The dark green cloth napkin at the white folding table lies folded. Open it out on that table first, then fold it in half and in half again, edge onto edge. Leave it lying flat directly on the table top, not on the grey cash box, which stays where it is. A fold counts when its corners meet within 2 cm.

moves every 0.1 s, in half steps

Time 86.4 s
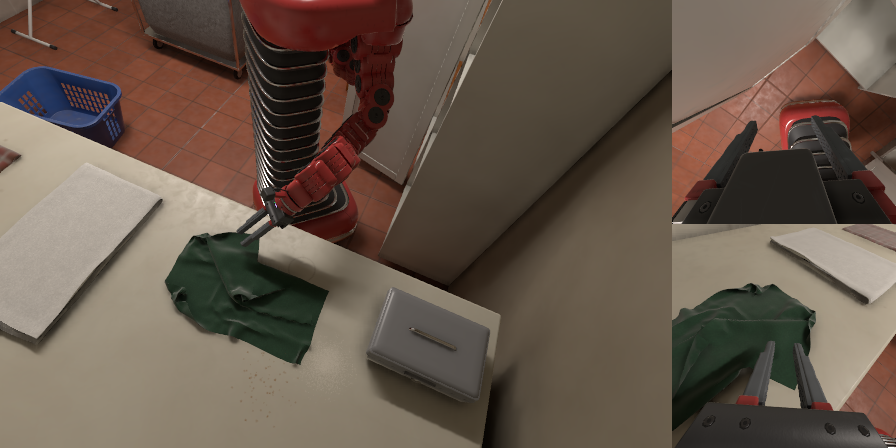C558 R465703359429564471463501593027e524685419 L584768607500600500538500407080e570705561

R512556526
R505536513
hold
hold
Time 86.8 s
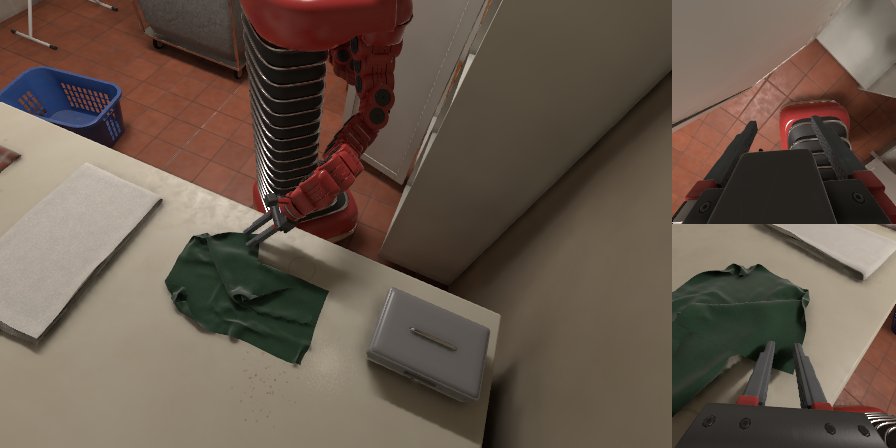C558 R466711362429567478470500595027e526688419 L584768607500600500538500407080e570705561

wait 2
R498498502
hold
R498502502
R498504502
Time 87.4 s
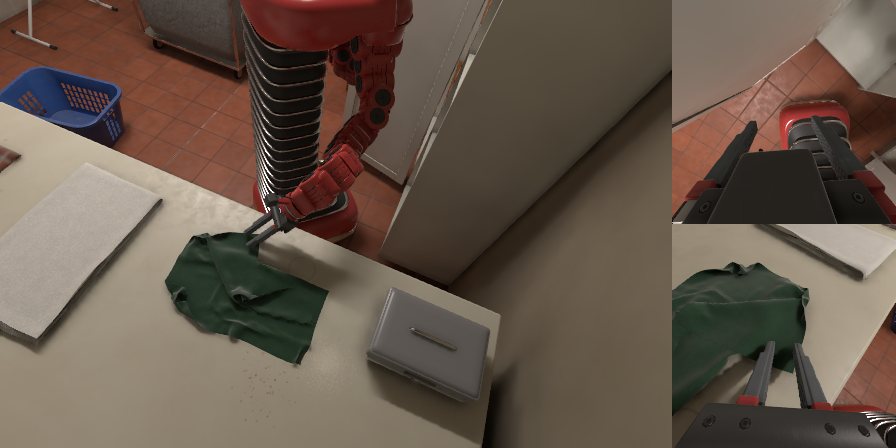C558 R466711362429567478470500595027e526688419 L584768607500600500538500407080e570705561

R498508500
R498508500
R498508500
R498506502
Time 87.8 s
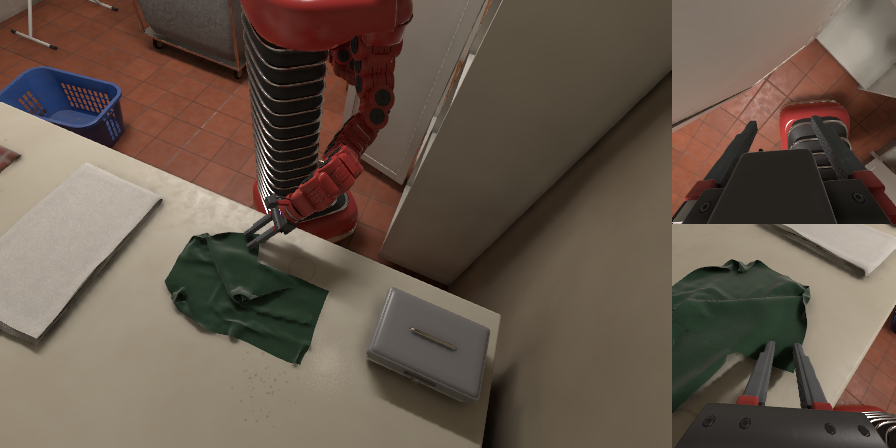C558 R466712362429567478470500595027e526689419 L584768607500600500538500407080e570705561

R498508502
R498498500
hold
hold
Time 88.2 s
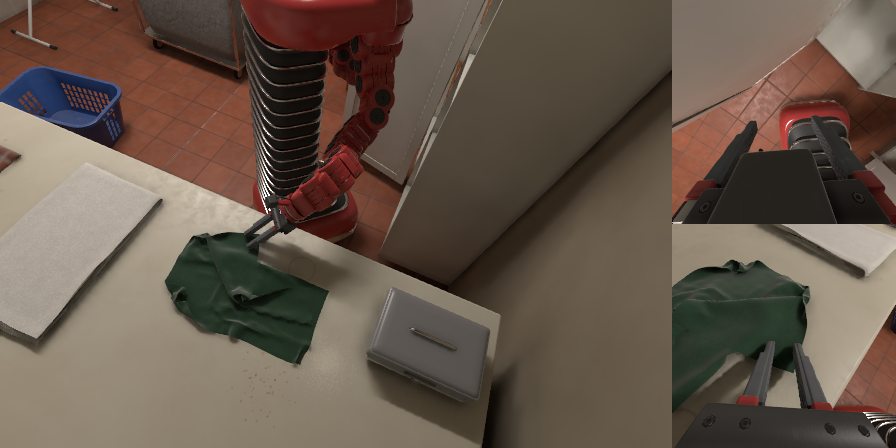C558 R466712362429567478470500595027e526689419 L584768607500600500538500407080e570705561

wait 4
R498500502
hold
hold
hold
R498500500500500500494
hold
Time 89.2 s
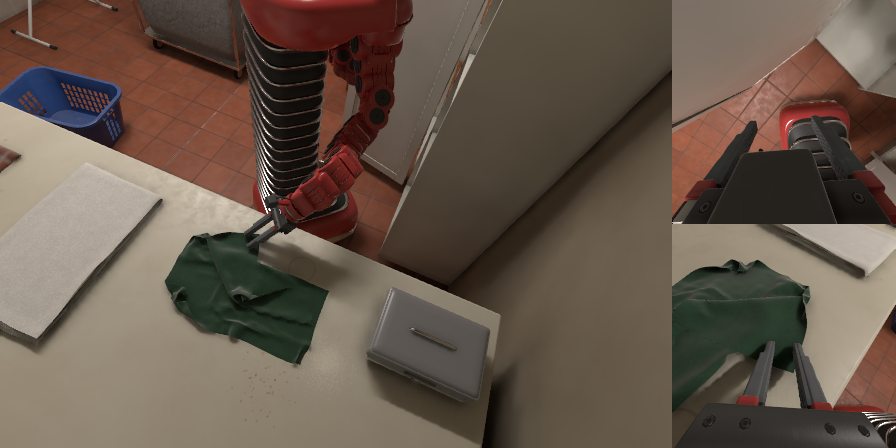C558 R466712362429567478470500595027e526689419 L584768607500600500538500407080e570705561

hold
hold
R498500500500500498494
hold
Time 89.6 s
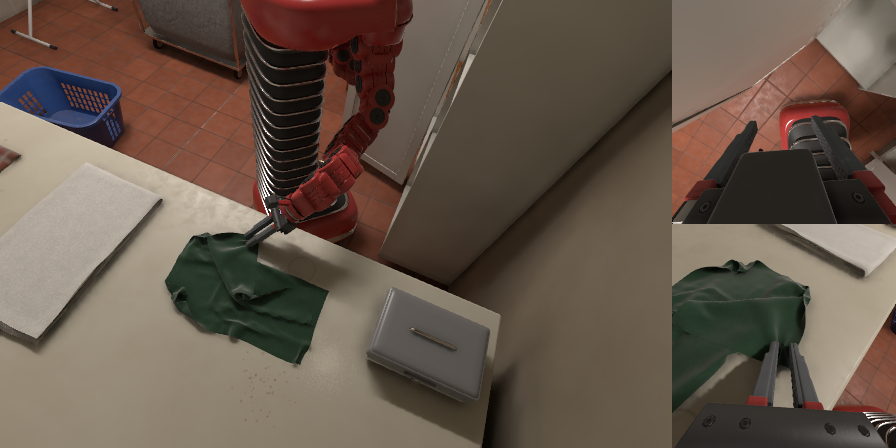C558 R466712362429567478470500595015e526689419 L584768607500600500538500407080e570705561

R498500500500500498495
hold
R498500500500500500497
hold
